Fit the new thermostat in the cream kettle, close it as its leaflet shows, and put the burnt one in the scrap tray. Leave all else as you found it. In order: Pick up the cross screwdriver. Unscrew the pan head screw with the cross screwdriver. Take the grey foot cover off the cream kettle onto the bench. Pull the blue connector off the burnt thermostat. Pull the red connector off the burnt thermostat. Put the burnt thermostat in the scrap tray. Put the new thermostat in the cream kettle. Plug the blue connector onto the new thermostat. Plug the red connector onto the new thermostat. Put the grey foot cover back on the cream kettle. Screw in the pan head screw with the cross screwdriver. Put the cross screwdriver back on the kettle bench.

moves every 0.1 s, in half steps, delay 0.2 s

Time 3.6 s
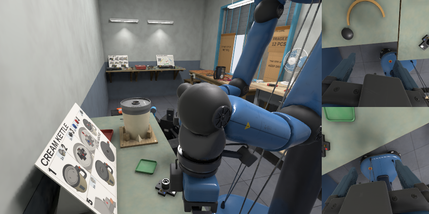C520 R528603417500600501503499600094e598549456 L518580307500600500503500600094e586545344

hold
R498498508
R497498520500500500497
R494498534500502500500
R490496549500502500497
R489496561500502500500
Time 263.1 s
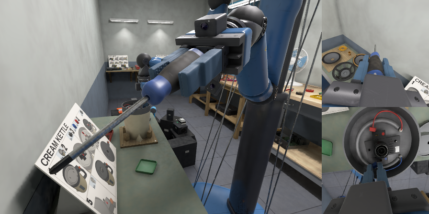C520 R481577465499600500470499596012e556533491 L505509297436530429426500567033e586535389

R500492500
R500494500
R500496498
hold
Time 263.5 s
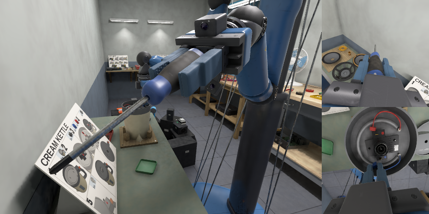C520 R481575465499600500470499596012e556533491 L505509297436530429426500567033e586535389

hold
hold
R500498502500504500500
R498498502500508500500
R496500504500512500500
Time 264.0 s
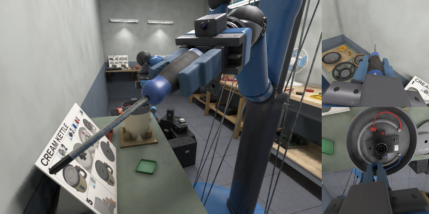C520 R481575465499600501471499596012e556533491 L505509297436530429426500567033e586535389

R496500504500516500500
R494500504500520500500
R492500506500524500500
R492500506500526500500
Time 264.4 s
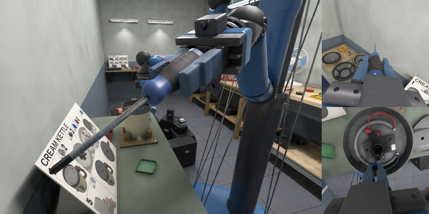C520 R480575466499600501481499598012e555533491 L505509297436530429426500567033e586535389

R492500506500524500500
R494500506500522500500
R496500506500518500500
R496500504500512500500
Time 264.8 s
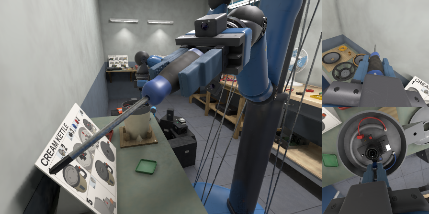C520 R479575467499600501499499600012e554533491 L505509297436530429426500567033e586535389

R496500502500510500500
hold
hold
hold
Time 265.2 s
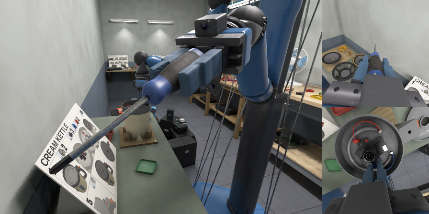C520 R478575468500600501509499600012e553532491 L505509297436530429426500567033e586535389

R502500500500500498500
R502498498502498492500
R500498498502498492500
R500500498
hold
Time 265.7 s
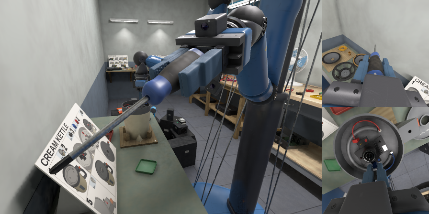C520 R478575468502600501509498600012e552532491 L505509297436530429426500567033e586535389

hold
R502502502
hold
R500502502
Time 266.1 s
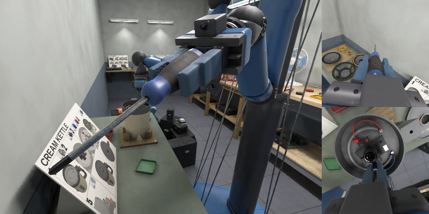C520 R478575467504600502508498600012e551532491 L504509297436530429426500567033e586535389

R500502500
R500502500
R500504500
R500504500
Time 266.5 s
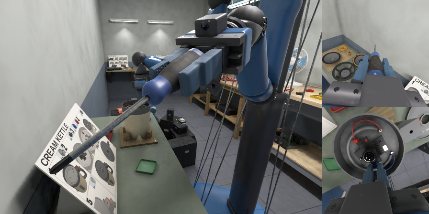C520 R478576468504600502508498600012e551532491 L505509297436530429426500567033e586535389

R500504500
R500504500
hold
R500502500
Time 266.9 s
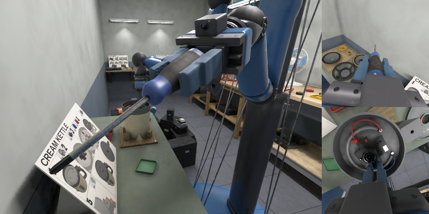C520 R478576468504600502508498600012e551532491 L505509297436530429426500567033e586535389

R500504500
hold
R500504500
hold
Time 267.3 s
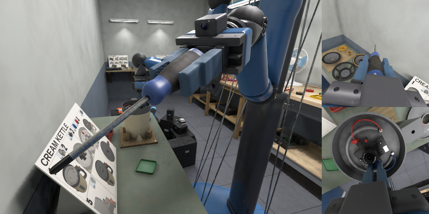C520 R478577468504600502508498600012e551532491 L505509297436530429426500567033e586535389

R500500500
hold
hold
hold
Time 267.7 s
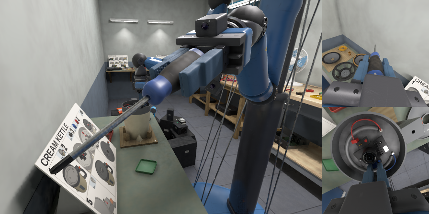C520 R478577468504600502508498600012e551532491 L505509297436530429426500567033e586535389

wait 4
R500502500
R500504500
hold
hold
R500502500
hold
R500500500
R500498500
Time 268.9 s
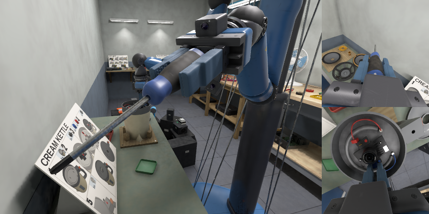C520 R478577468504600502508498600012e551532491 L505509297436530429426500567033e586535389

hold
R500496500
hold
hold
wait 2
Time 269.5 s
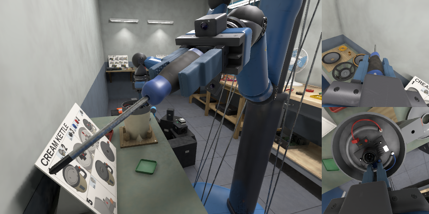C520 R478577468504600502508498600012e551532491 L505509297436530429426500567033e586535389

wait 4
R502496500
R502494500
R500492502
R500492502
R500494500
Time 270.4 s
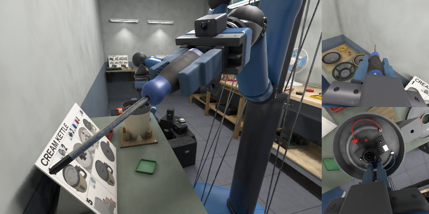C520 R478576468504600502508498600012e551532491 L505509297436530429426500567033e586535389

hold
R500500500
hold
R502504500
R502504500
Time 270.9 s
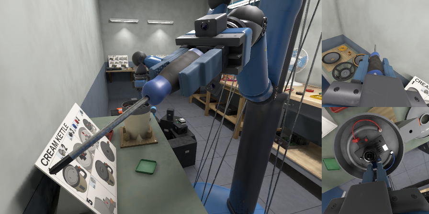C520 R478575468504600502508498600012e551532491 L505509297436530429426500567033e586535389

R500504500
R500504500
R500504502
R502506502
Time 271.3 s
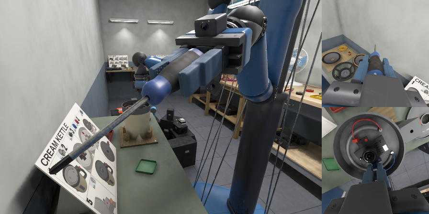C520 R478576468504600502508498600012e551532491 L505509297436530429426500567033e586535389

R502506500
R500504500
R500504500
hold
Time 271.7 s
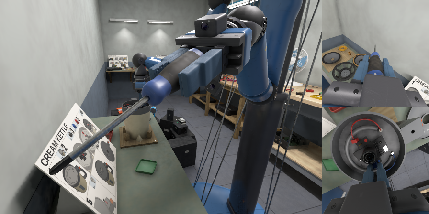C520 R478577468503600502508498600012e552532491 L505509297436530429426500567033e586535389

R500506502
hold
R500508500
hold
hold
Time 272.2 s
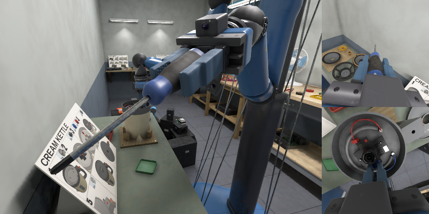C520 R478577468503600502508498600012e551532491 L505509297436530429426499567033e586535389

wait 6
R500506500
R500504500
hold
R500502500
hold
hold
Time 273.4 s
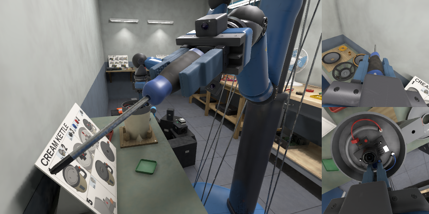C520 R478577468503600502508498600012e551532491 L505509297436530429426500567033e586535389

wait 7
R500500500
R500498500
hold
R500496500
hold
hold
hold
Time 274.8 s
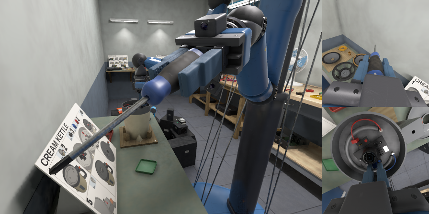C520 R478577468504600502508498600012e551532491 L504509297436530429426500567033e586535389

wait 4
R502498500
R502496500
R502494500
R500492500
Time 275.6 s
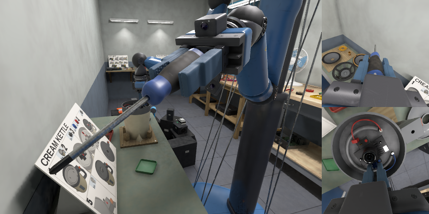C520 R478577468504600502508498600012e551532491 L505509297436530429426500567033e586535389

R500492500
hold
hold
hold
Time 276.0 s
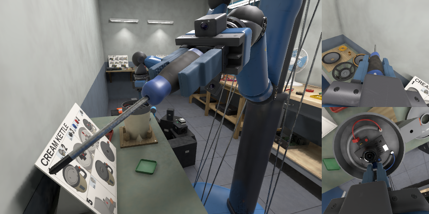C520 R478575467504600502508498600012e551532491 L504509297436530429426500567033e586535389

R500502500
hold
R500504500
R500504500
R502504500
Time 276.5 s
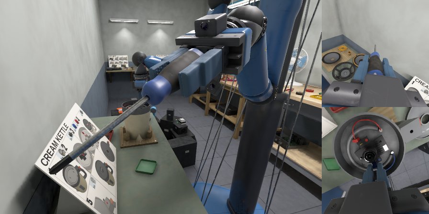C520 R478576467504600502508498600012e551532491 L505509297436530429426500567033e586535389

R500504500
R500506500
R500504500
R500504500
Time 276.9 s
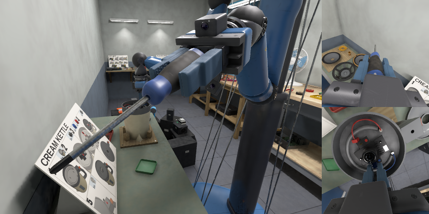C520 R478577467504600502508498600012e551532491 L505509297436530429426500567033e586535389

R500504498
hold
R500504500
hold
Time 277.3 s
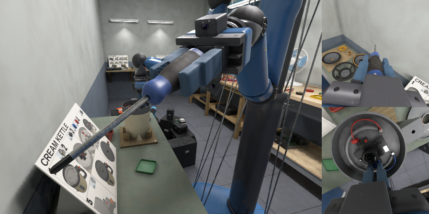C520 R478577468504600502508498600012e551532491 L505509297436530429426500567033e586535389

R500506500
hold
hold
R500508500
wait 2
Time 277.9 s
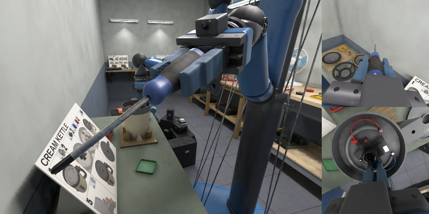C520 R478577468503600502508498600012e551532491 L505509297436530429426499567033e586535389

R500506500
R502506500
R502504500
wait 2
R502502500
hold
